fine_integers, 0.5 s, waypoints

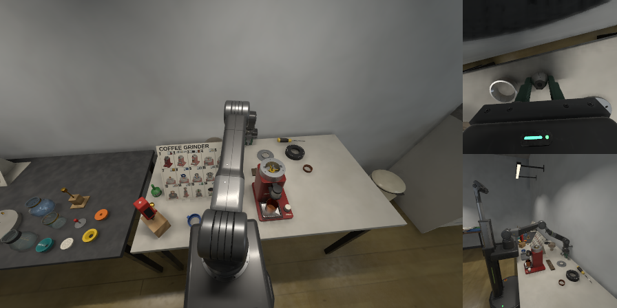R 768 -198 13, 5 -1 -100, -14 -99 0, 34. Base. Camera -87 -8 817, 69 -6 -73, -8 -100 0
76770,-19838,1303,31283,-2135,827,3387,0,0,0

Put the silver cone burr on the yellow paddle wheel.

76563,-19965,3491,31274,-2135,845,3192,-10,-11,-2
